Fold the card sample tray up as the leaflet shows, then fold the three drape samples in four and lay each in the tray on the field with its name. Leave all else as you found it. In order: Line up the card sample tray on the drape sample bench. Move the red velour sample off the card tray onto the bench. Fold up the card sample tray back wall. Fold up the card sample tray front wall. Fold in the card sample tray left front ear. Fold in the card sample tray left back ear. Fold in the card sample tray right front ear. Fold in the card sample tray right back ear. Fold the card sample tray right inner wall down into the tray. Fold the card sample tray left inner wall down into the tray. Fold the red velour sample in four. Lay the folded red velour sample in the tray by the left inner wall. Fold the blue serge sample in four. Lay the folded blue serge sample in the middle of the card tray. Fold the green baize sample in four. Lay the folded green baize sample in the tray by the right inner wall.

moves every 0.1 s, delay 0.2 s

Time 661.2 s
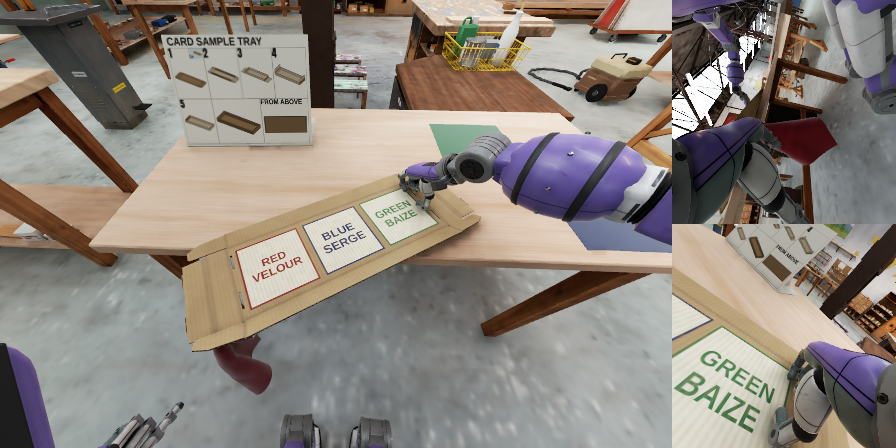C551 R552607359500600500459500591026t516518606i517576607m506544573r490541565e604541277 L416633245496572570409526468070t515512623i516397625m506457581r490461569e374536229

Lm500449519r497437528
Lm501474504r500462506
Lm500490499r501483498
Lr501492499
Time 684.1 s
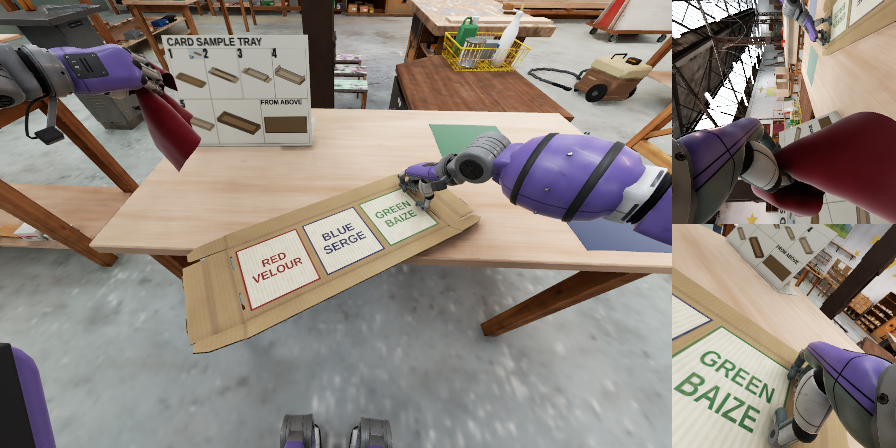C551 R552608359500600500458500591027t516518606i517576607m506544573r490541565e604541277 L407546384495551586405525480000t516460625i521448626m508449626r487453622e399492277

L502501516
hold
hold
L500500500
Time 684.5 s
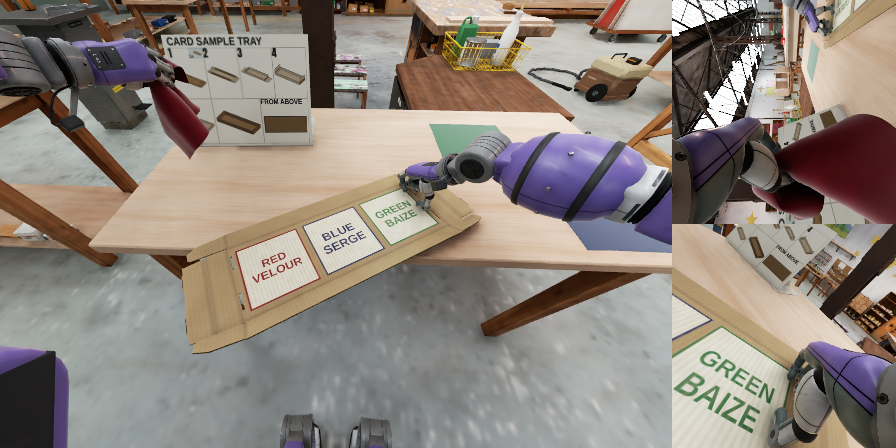C551 R552607358500600500459500591027t516518606i517576607m506544573r490541565e604541277 L408547391495551586405525480000t516460625i521448626m508449626r487453622e401497281

hold
L500506501
L500512501
L500516502
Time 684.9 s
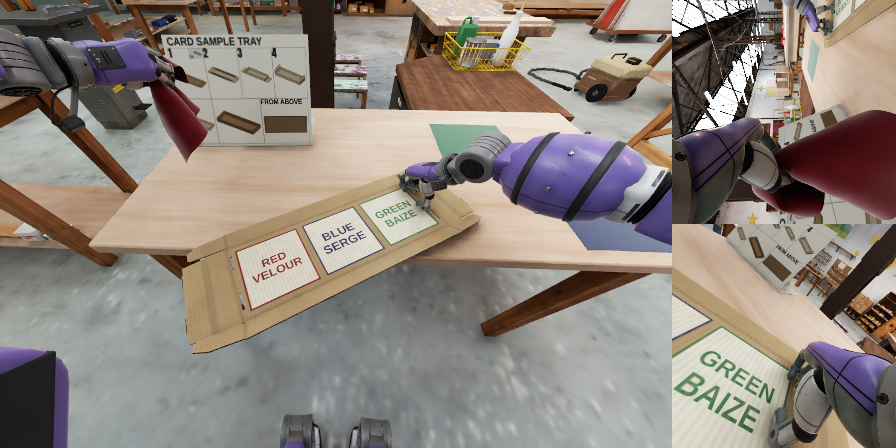C551 R552607359500600500459500591027t516518606i517576607m506544573r490541565e604541277 L408547391495550586405525480000t516460625i521448626m508449626r487453622e401497282

L500516502
L500517501
L499516499
L499515496
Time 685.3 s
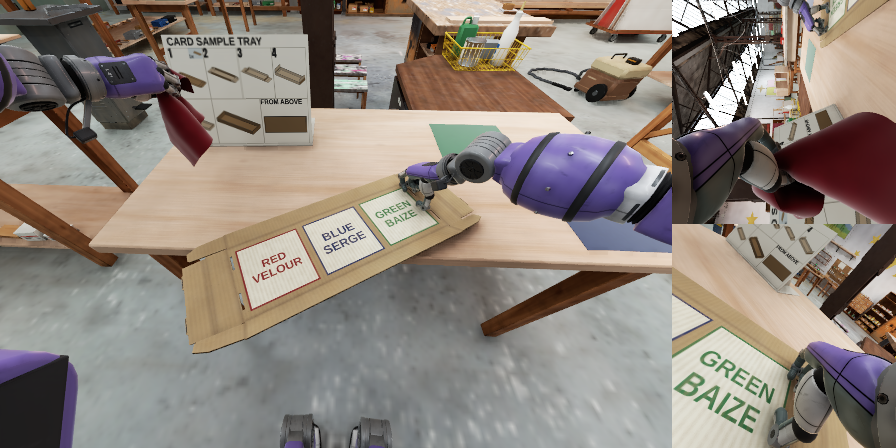C551 R552607359500600500459500591027t516518606i517576607m506544573r490541565e604541277 L408554392495551586405525480000t516460625i521448626m508449626r487453622e400501283

L498514493
L498514491
L498514491
L498514491
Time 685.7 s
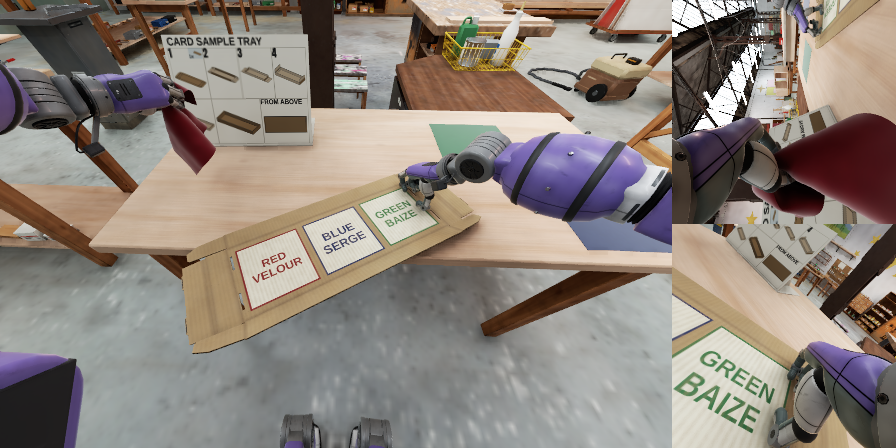C551 R552607359500600500459500591027t516518606i517576607m506544573r490541565e604541277 L407560389495550586405525480000t516460625i521448626m508449626r487453622e398504282

L498514491
L498514491
L499514491
L499514490
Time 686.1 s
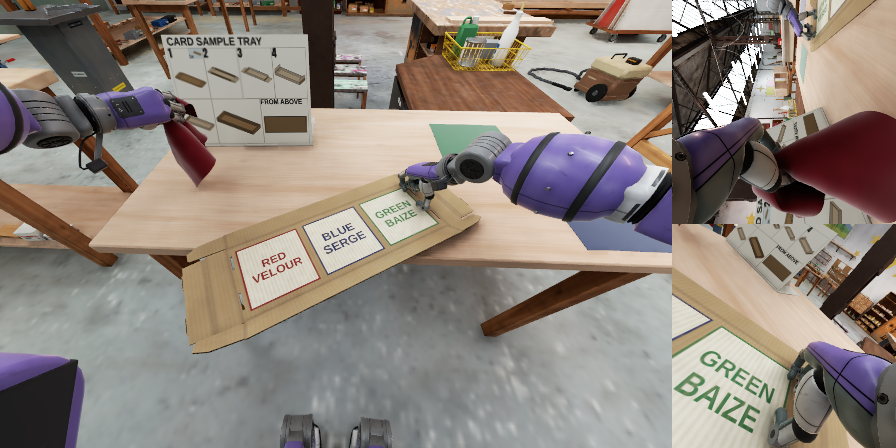C551 R552607359500600500459500591027t516518606i517576607m506544573r490541565e604541277 L406566385495550586405525480000t516460625i521448626m508449626r487453622e395506280

L498514490
L497514490
L498513490499500499500
L498511489498500499500
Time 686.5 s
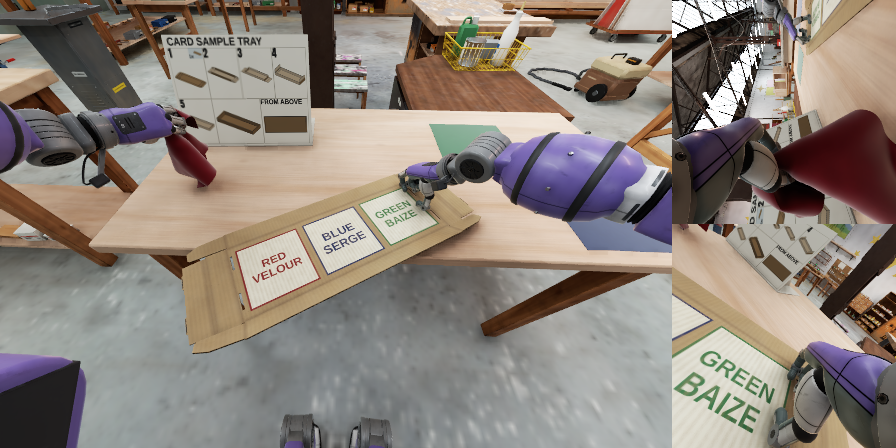C551 R552607359500600500459500591027t516518606i517576607m506544573r490541565e604541277 L405571382495550586405525479000t516460625i521448626m508449626r487453622e393508278

L497510488497500499500
L496510488497501499500
L496511488497501499500e498500497
L497511488497501499500e498500497
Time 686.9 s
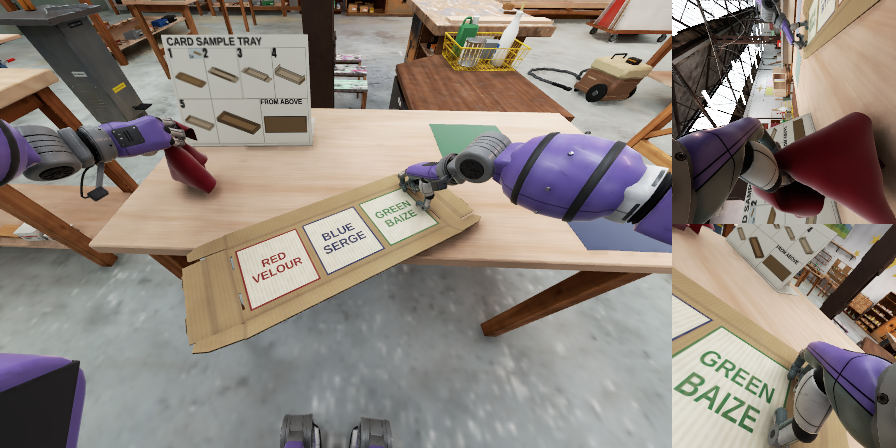C551 R552607359500600500459500591027t516518606i517576607m506544573r490541565e604541277 L404576376496553584406525479000t516460625i521448626m508449626r487453622e390510275

L498510488497500499500e497500496
L497510488497500499500
L497510488497500499500
L497511488497501499500
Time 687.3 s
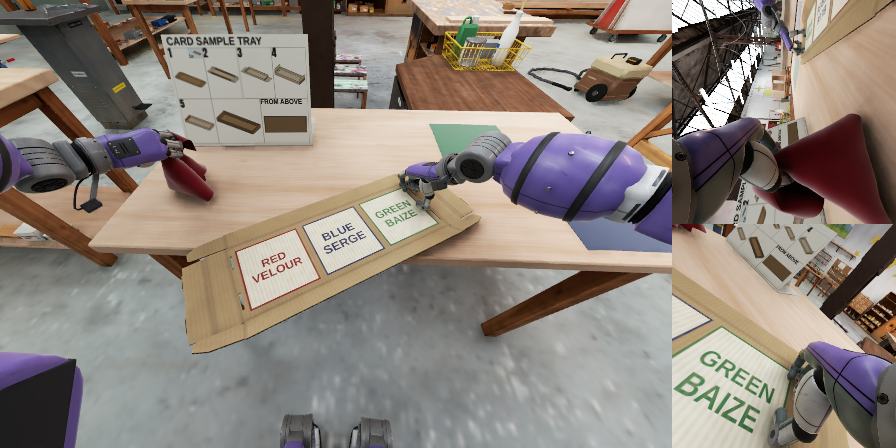C551 R552607358500600500459500591027t516518606i517576607m506544573r490541565e604541277 L403580371497557582406526479000t516460625i521448626m508449626r487453622e389510273

L497511487497501499500
L497511487497500499500
L497510487497500499500
L497510487
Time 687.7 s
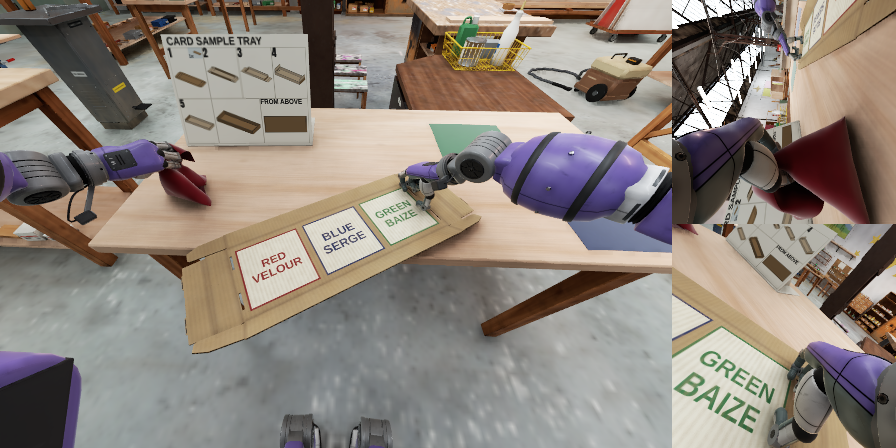C551 R552607358500600500459500591027t516518606i517576607m506544573r490541565e604541277 L401585365498560580406526478000t516460625i521448626m508449626r487453622e387510271

L496509488498501499500
L496510487
L497510487
L497509487
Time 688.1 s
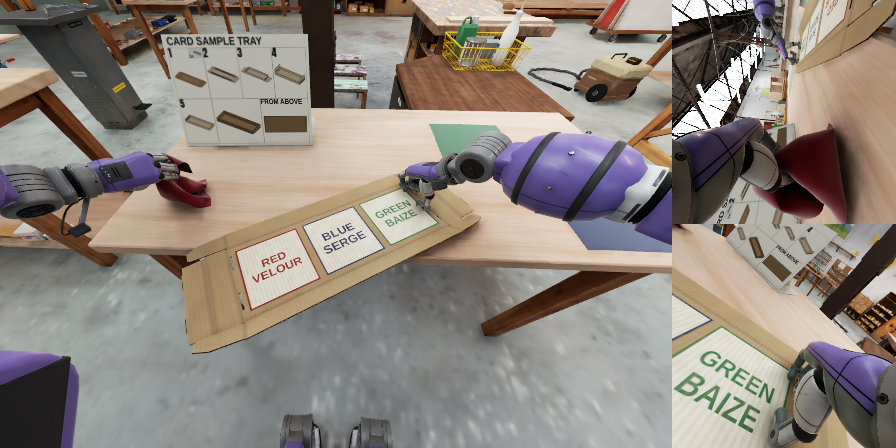C551 R552607358500600500459500591027t516518606i517576607m506544573r490541565e604541277 L400589360500562578406527478000t516460625i521448626m508449626r487453622e385512268

L497508487
L497508487
L497509487e496502493
L497509486e496502493
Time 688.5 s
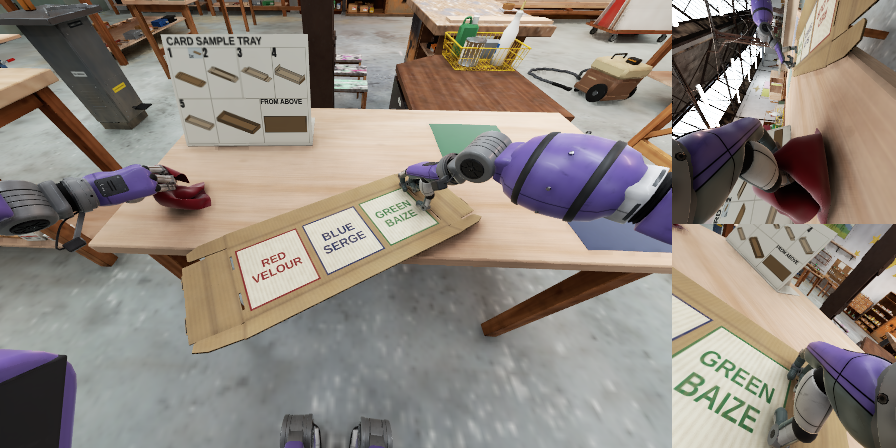C551 R552607358500600500459500591027t516518606i517576607m506544573r490541565e604541277 L399592355500562578406527478000t516460625i521448626m508449626r487453622e383513265

L497508486
L497509485
L497508486
L498506491
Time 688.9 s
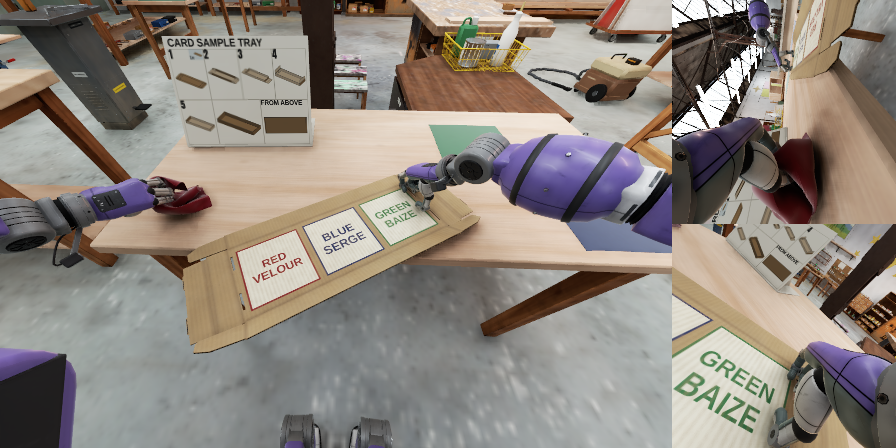C551 R552608359500600500459500591027t516518606i516576607m506544573r490541565e604541277 L397596349500562578406527478000t516460625i521448626m508449626r487453622e382515262

hold
hold
hold
Lt503471486i498520491m497510494r500498501
Lt500494498i500498500m497493500r499485504
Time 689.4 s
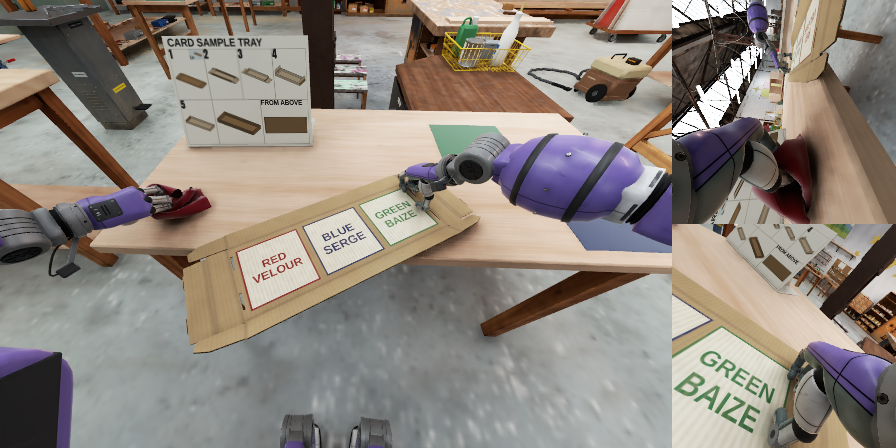C551 R552608359500600500459500591027t516518606i516576607m506544573r490541565e604541277 L397598346500562578406527478000t516460624i521448626m508449626r487453622e380516260

Lt499530503i501466503m499463502r496458503
Lt500544501i500453499m499451500r498454500
Lt500545499i499460498m499461498r501469498
Li499480496m499482497r504488498
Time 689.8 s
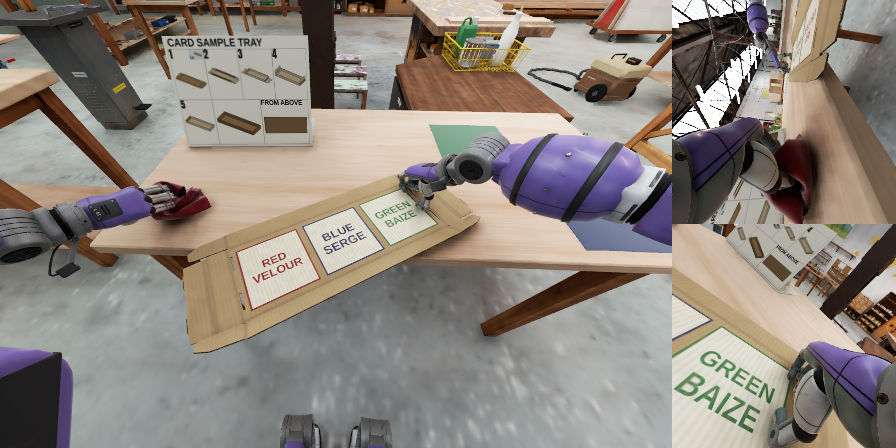C551 R552608359500600500459500591027t516518606i516576607m506544573r490541565e604541277 L397598346500562578406527478051t515483628i522418629m505417629r484416626e380516260

Lm500494499r502491497
hold
hold
Lr500499500
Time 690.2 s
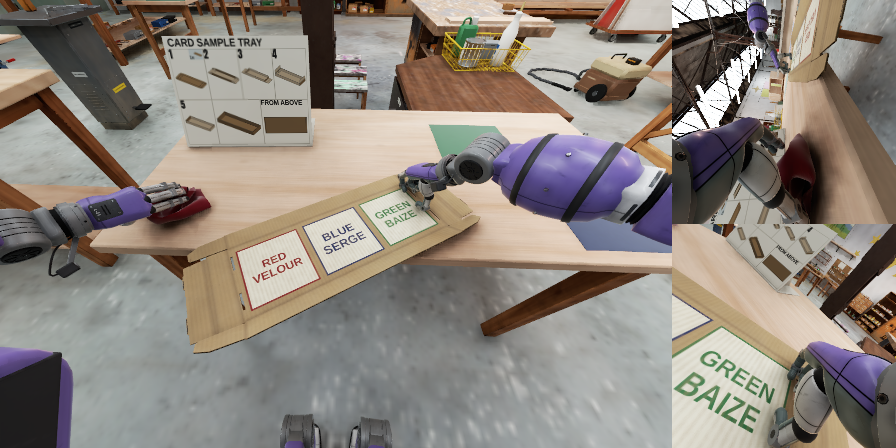C551 R552608359500600500459500591027t516518606i516576607m506544573r490541565e604541277 L397598346500562578406527478093t515507624i521401626m504399626r487400622e380516260

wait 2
L500497496
L500493492
L501491491
L501491490
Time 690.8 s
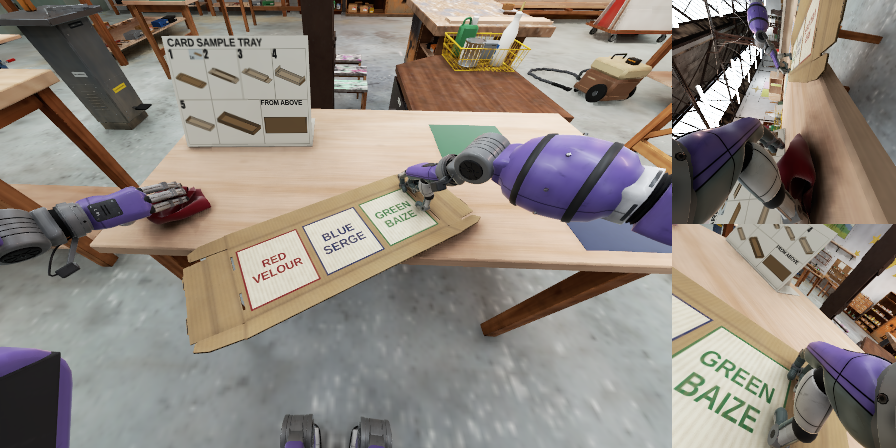C551 R552608359500600500459500591027t516518606i516576607m506544573r490541565e604541277 L397597345500562578406527478093t515508624i521401626m504399626r487398622e379515258

L500491490
L500491491
L501491491
L501492491
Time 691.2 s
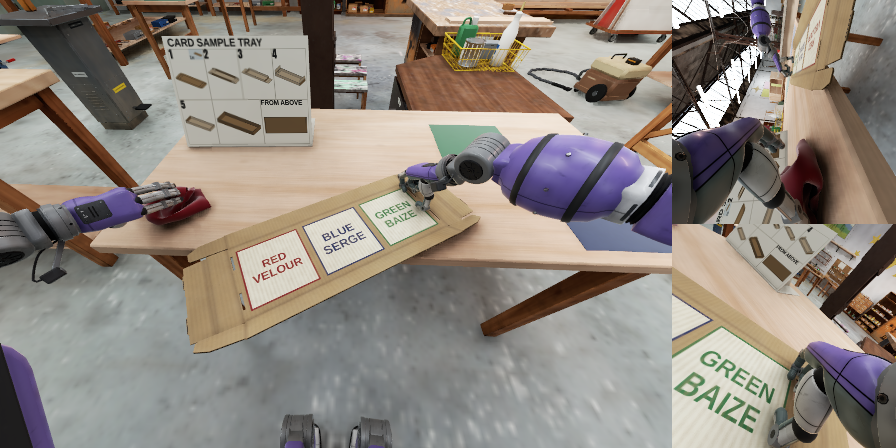C551 R552608359500600500459500591027t516518606i516576607m506544573r490541565e604541277 L397593341500562578406527478093t515508624i521401626m504398626r487398622e379511253

L501492491
L500492490
L500492490
L501492490
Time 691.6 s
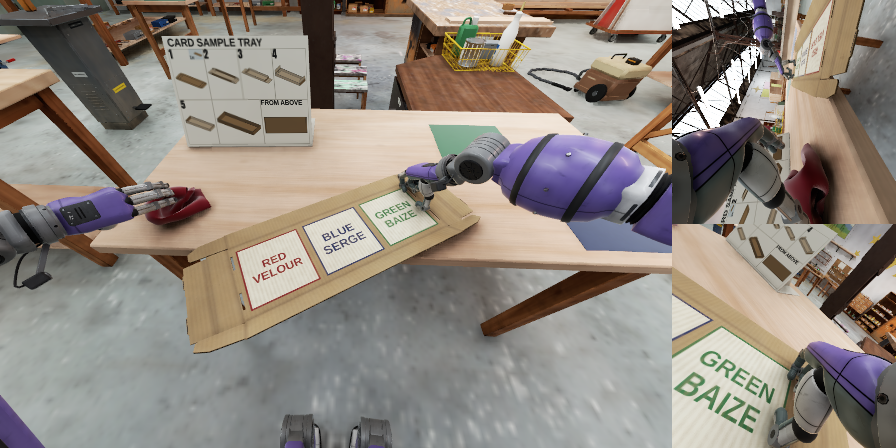C551 R552608359500600500459500591027t516518606i516576607m506544573r490541565e604541277 L397590337500562578406527478093t515508624i521401626m504398626r487398622e379508251

L500490490
L500488489
L499484486
L498482483
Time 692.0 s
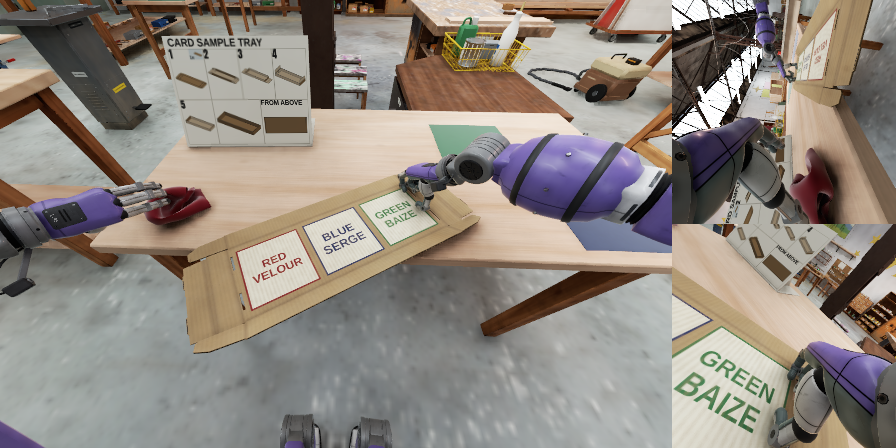C551 R552608359500600500459500591027t516518606i516576607m506544573r490541565e604541277 L397586332500562578406527478093t515508624i521401626m504398626r487398622e380500249

L497480482
L497481483500500500500e512476495
L497480483
L498479482
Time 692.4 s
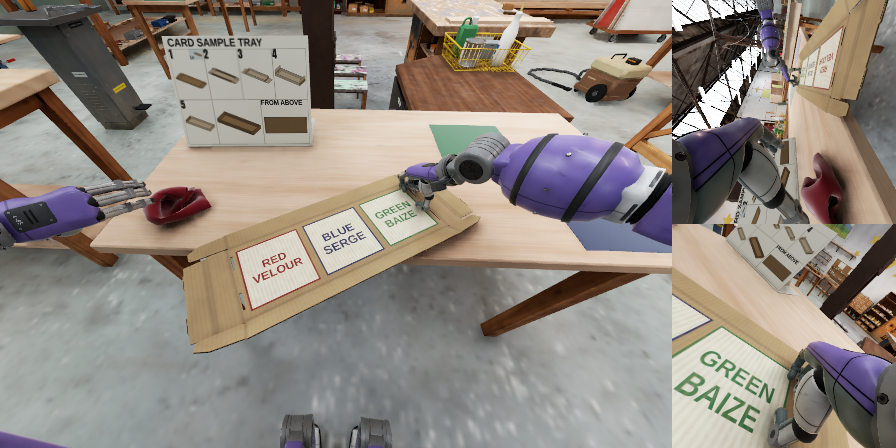C551 R552608359500600500459500591027t516518606i516576607m506544573r490541565e604541277 L396578325499562578406527478093t515508624i521401626m504398626r487398622e384491246

L498479483
L498482485
L498488490
hold
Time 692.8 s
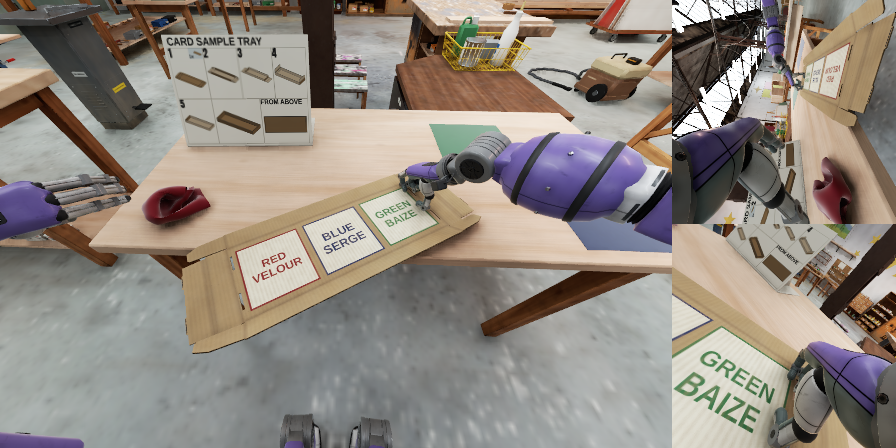C551 R552607359500600500459500591027t516518606i517576607m506544573r490541565e604541277 L395569318499562578406527478093t515508624i521401626m504398626r487398622e389481242

hold
hold
hold
hold
L501500501
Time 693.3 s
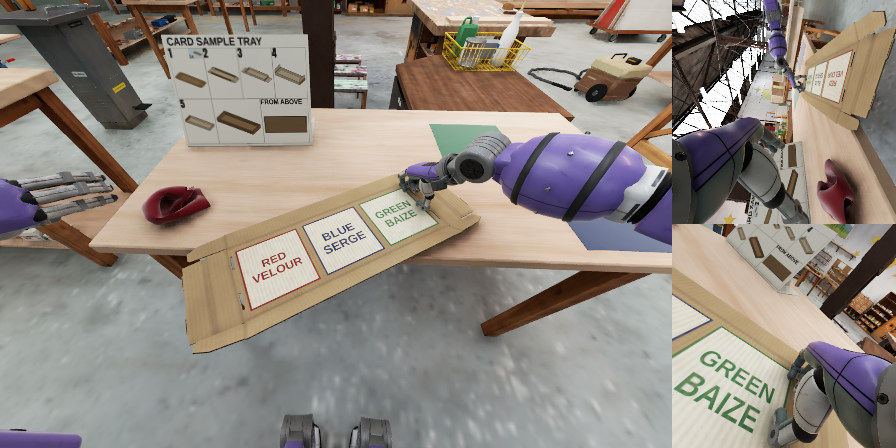C551 R552607359500600500459500591027t516518606i517576607m506544573r490541565e604541277 L394567316499562578406527478093t515508624i521401626m504398626r487398622e390480242

hold
L500500501
L500500501
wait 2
L500501502500499500500
L501503504499497499500
L503505508498495497500e494507495
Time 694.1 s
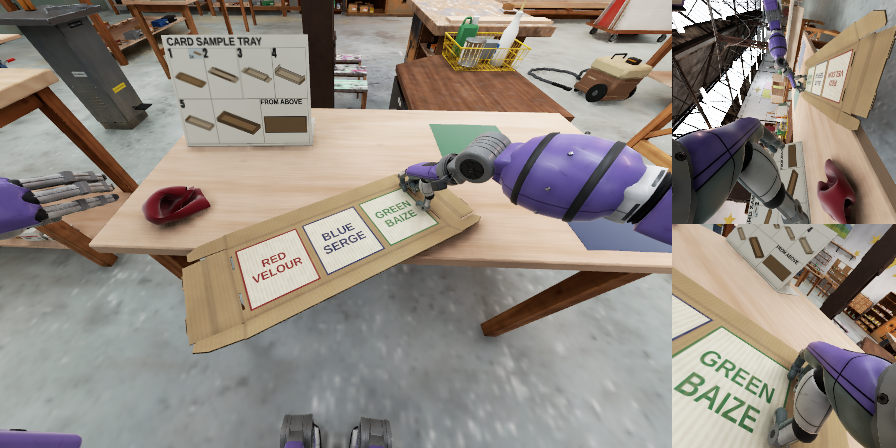C551 R552607359500600500459500591027t516518606i517576607m506544573r490541565e604541277 L395567316499562578406527478093t515508624i521401626m504398626r487398622e390480242

L505508511497493495500e490512491
L508509515496491493500e487516488
L512510519494490492500e486520488
L517509521493489490500e485524487
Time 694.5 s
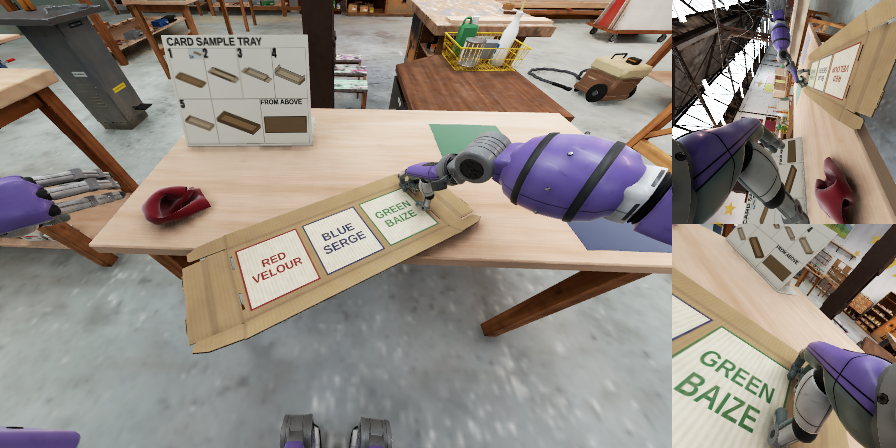C551 R552608359500600500459500591027t516518606i517576607m506544573r490541565e604541277 L396569319497564577409530471093t515508624i521401626m504398626r487398622e388483240

L522507522491488488500e484528487
L527504522490488487500e484531489
L532500522489490486500e485534492
L537496519488492485500e487537496
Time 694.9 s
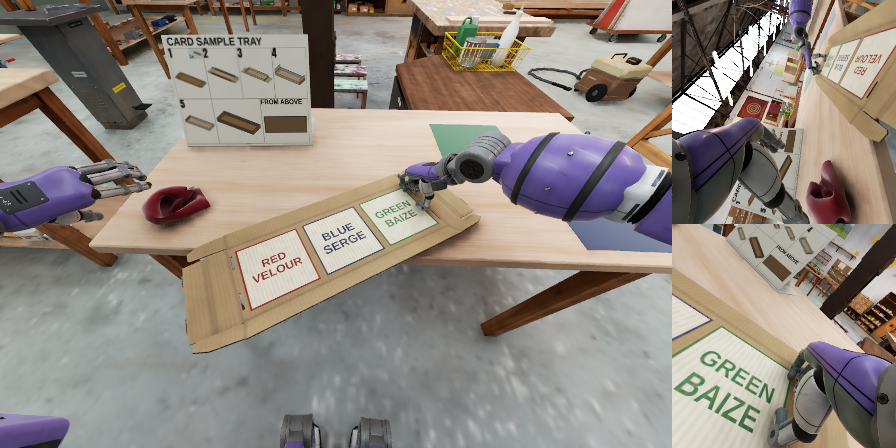C551 R552608359500600500459500591027t516518606i517576607m506544573r490541565e604541277 L402573327495572569420538454093t515508624i521401626m504398626r487398622e381493235

L542491516487493485500
L543487511487495487500
L545483506487498488500e494534508
L542481501488500490500e496531510
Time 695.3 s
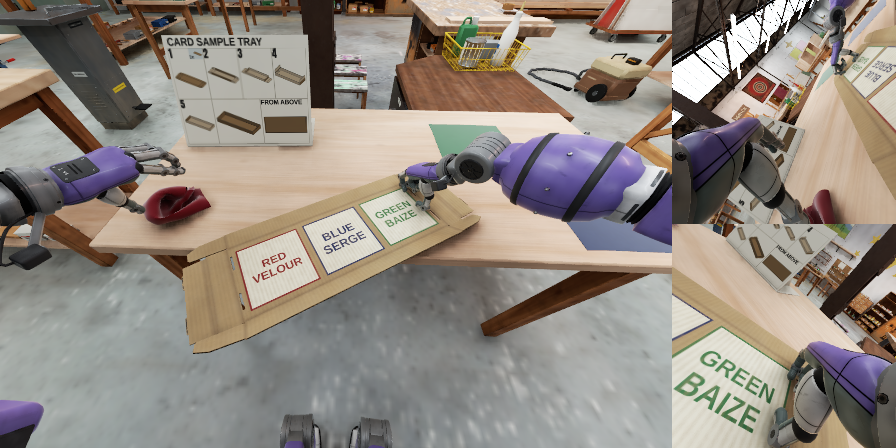C551 R552608359500600500459500591027t516518606i517576607m506544573r490541565e604541277 L417573334503584555435543438093t515508624i521401626m504398626r487398622e376508233

L540479497489501491500e498529512
L536479495490501493500
L530481492491502495500
L523483492493502497500
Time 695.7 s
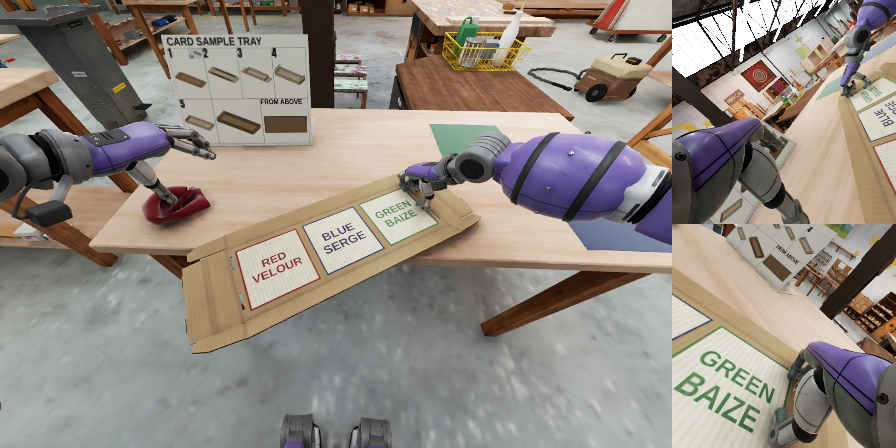C551 R552607358500600500459500591027t516518606i517576607m506544573r490541565e604541277 L437563334516591538443540428093t515508624i521401626m504398626r487398622e374523239

L518487493494502498500
L512491495496502499500
L507495497
hold
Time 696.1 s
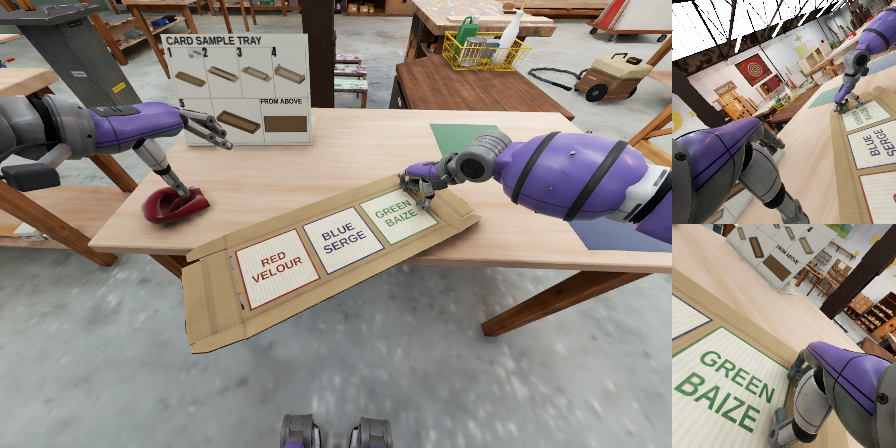C551 R552607358500600500459500591027t516518606i517576607m506544573r490541565e604541277 L446557330521594528442535426093t515508624i521401626m504398626r487398622e375529243

hold
R500502500
R500498500
R500492498
R500484493502499501500
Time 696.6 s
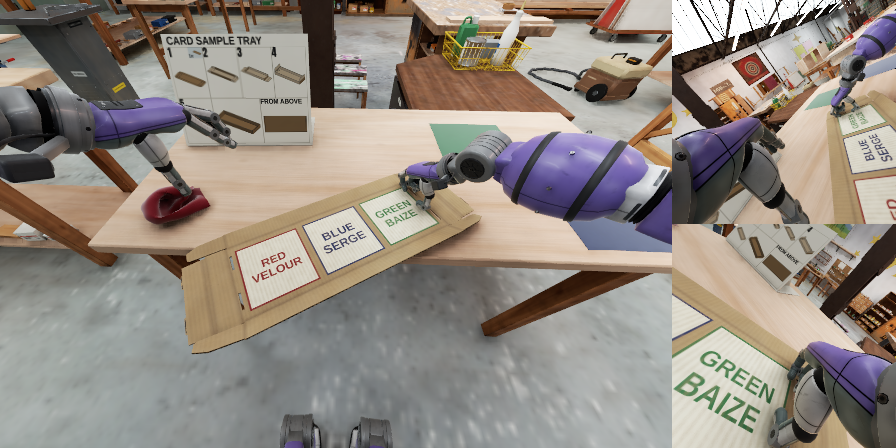C551 R552607358500600500459500591027t516518606i516577607m506544573r490541565e604541277 L448556330521594527442534426093t515508624i521401626m504398626r487398622e375530243

R501477488504499502500t500499500m500500501r500500501
R501474483505499502500
R501472481506499503500
R501472480506498503500
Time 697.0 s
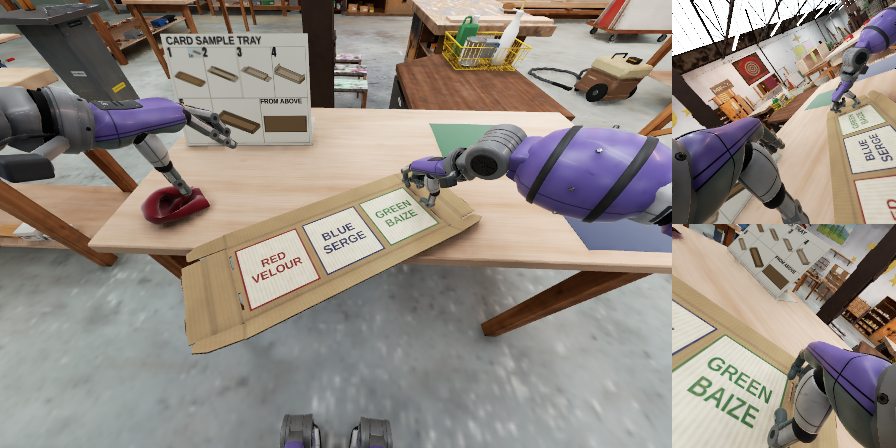C551 R552600355498600504458496591028t516517607i516577608m506544574r490541566e607539274 L447556330521594527442534426093t515508624i521401626m504398626r487398622e375530243

R501475481506498503500
R500484488
R500494495
hold
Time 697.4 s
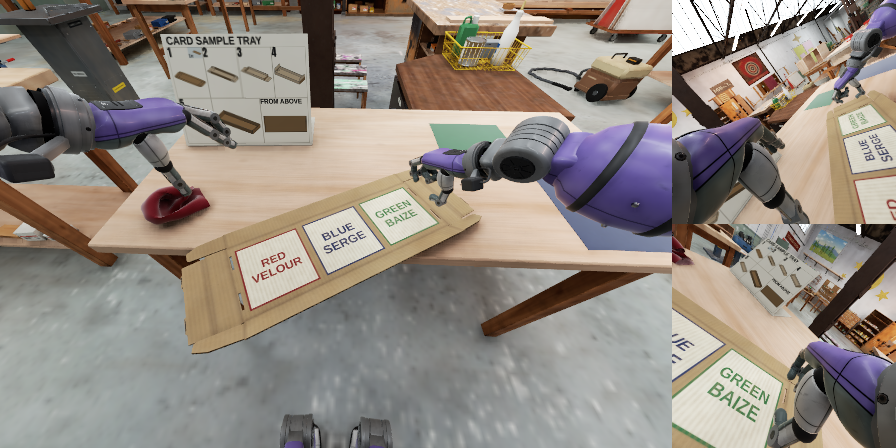C551 R552589347494599513456486589028t516517607i516577608m506544574r490541566e615535264 L447556330521594527442534426093t515508624i521401626m504398626r487398622e375530243

hold
hold
Rt501498504i499504505m500500504r500499501
Rt503491512i500512514m499503520r500498513
Rt499482516i502522516m498525542r499507537
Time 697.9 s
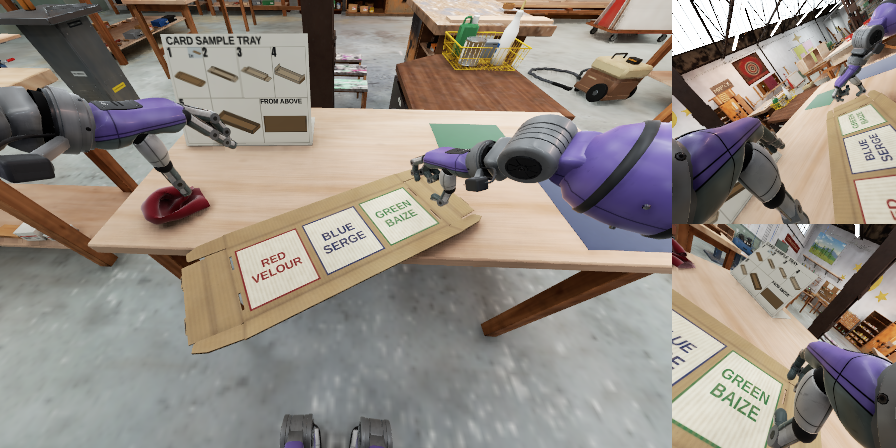C551 R552589347494599512456486589029t516517607i516577608m506544574r490541566e615535264 L447556330521594527442534426093t515508624i521401626m504398626r487398622e375530243

Rt498477512i504523509m498548543r497544552
Rt498481504i505513502m499557527r498561540
Ri503505500m500532510r499551516
Rt499496499m500517500r500529500
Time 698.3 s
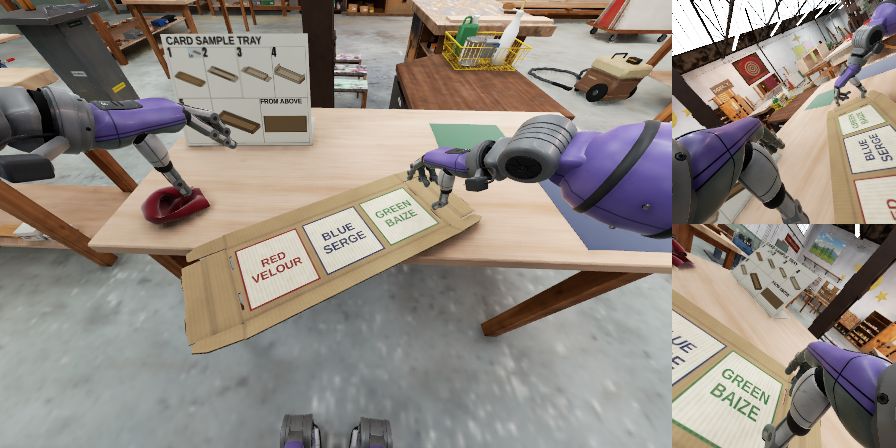C551 R552589347494599512456486589070t516498624i518601625m504567617r489550607e615535264 L447556330521594527442534426093t515508624i521401626m504398626r487398622e375530243

Rm500507499r500513498
R500500499t499506501i500498500m500501499r500502499
R502500487504500502500t500513502i500494501m500492500r500492499
R504499471508500504500t500515501i500490500m500488500r500489500
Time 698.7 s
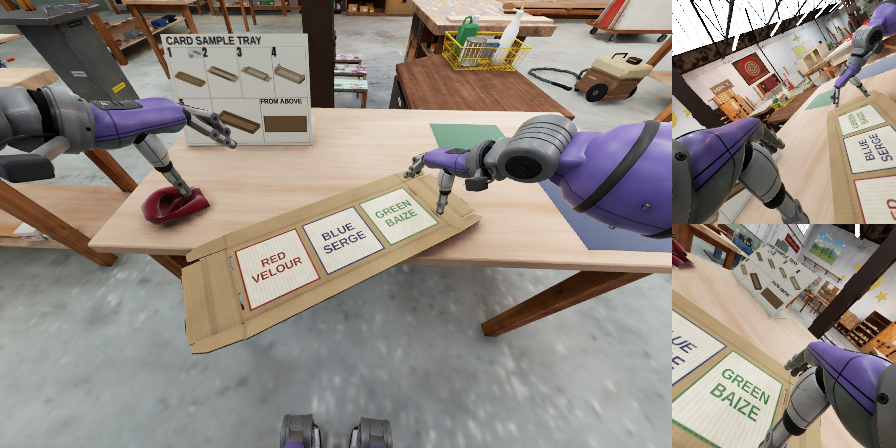C551 R552589347494599512456486589096t515488623i521604625m504605625r488606622e615535264 L447556330521594527442534426093t515508624i521401626m504398626r487398622e375530243

R506499459510500506500t500512500i501493499m500488500r500489500
R506498458511500506500t500509499i501495498m500488500r500488500
R504498459511500506500t500511500i500493499m500488500r500488500
R503498459511500506500t500513500i500488500m500488500r500488500
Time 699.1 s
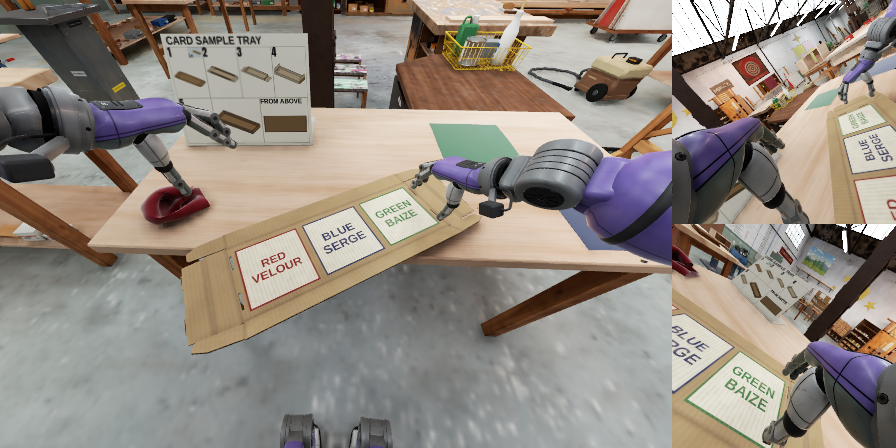C551 R553588335488596524457474587071t515505625i521592626m504591625r488592622e622536247 L447556330521594527442534426093t515508624i521401626m504398626r487398622e374530243

R503499460510500505500t500512500i500487500m500488500r500488500
R504499462509500505500t500510500i500488500m500488500r500488500
R503501470510500505500t500509500i500488500m500488500r500488500
R500505479510499505500t500508500i500488500m500495500r500495500
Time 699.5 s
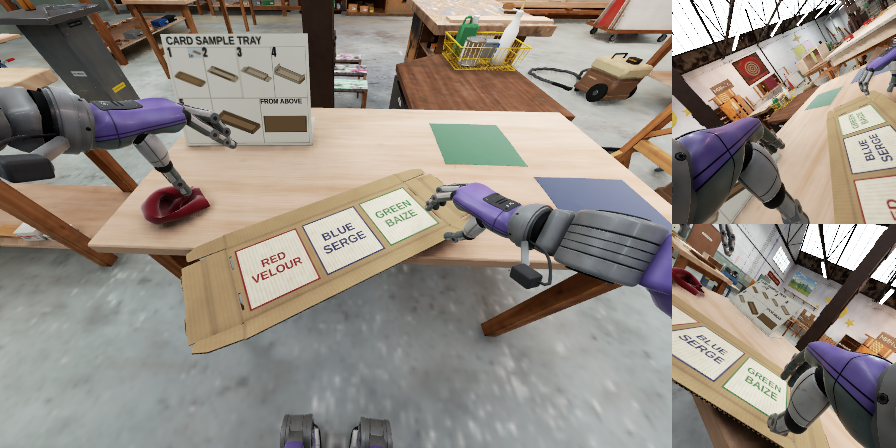C551 R555587319482590539460457581043t515519624i521579625m504575625r488577622e626532229 L447556330521594527442534426093t515508624i521401626m504398626r487398622e375530243

R498509485510499505500t500503500i500495500m500496500r500495500
R497511490511500506500i500498500m500499500 L500500500
R496513494512500507500t501504499i500498499m500497499
R495514496512500507500t500501500i500499500m500499500
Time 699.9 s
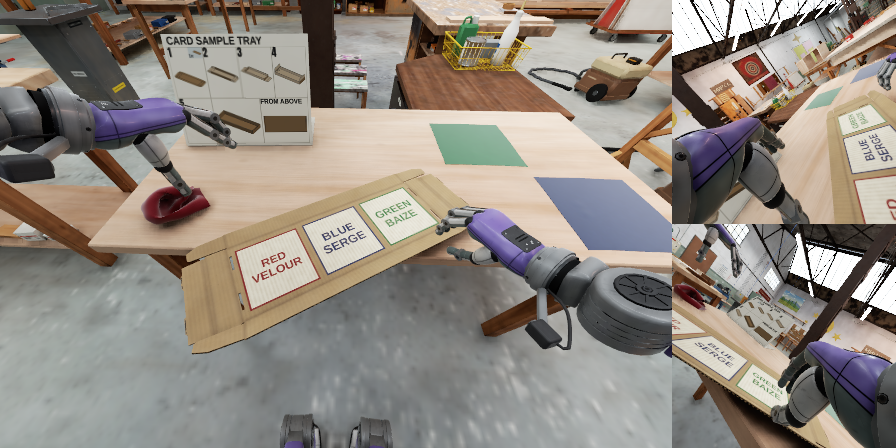C551 R555588311476584549463445575025t515527625i521567625m504567625r488568622e626530224 L447556330521594527442534426093t515508624i521401626m504398626r487398622e375530243

R496511496510499505500t500502500i500499500m500499500
R497506498506499503500t500506499i500497500m500498500
Rt500499500i500499500m499500500
R500500500t500498500m500501500
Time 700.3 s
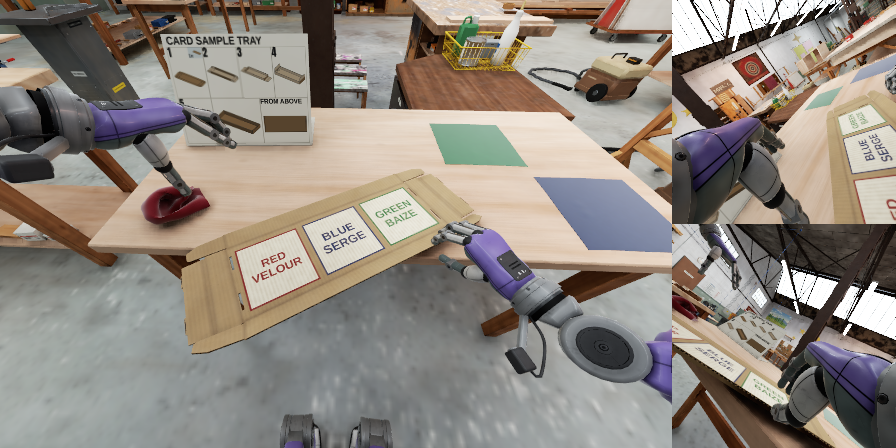C551 R553593309469572562468431565022t515528624i521566625m504565625r488566622e626534227 L447556329521594527442534426093t515508624i521401626m504398626r487398622e374529243

hold
R500502501
R498507504499500499500
R496510507498500499500
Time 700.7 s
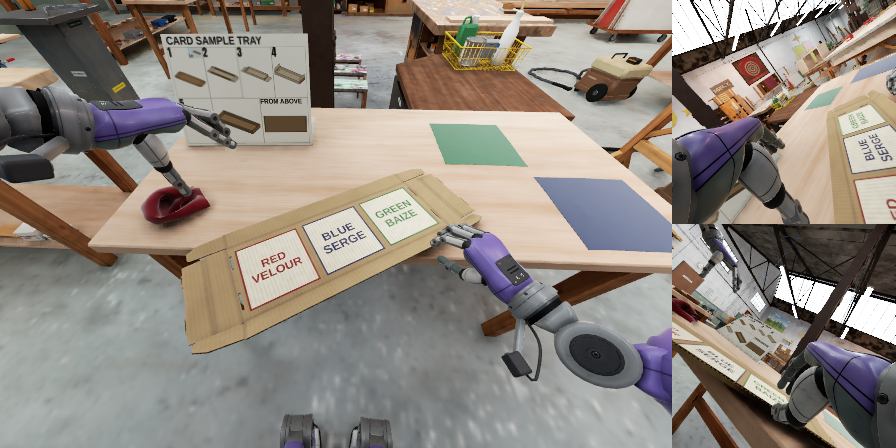C551 R552593309468571563469429564022t515529624i521565625m504565625r488566622e626535227 L447556329521594527442534426093t515508624i521401626m504398626r487398622e375529243

R495510508498500499500
R495509509
R495508509499500499500
R496506510e497506512
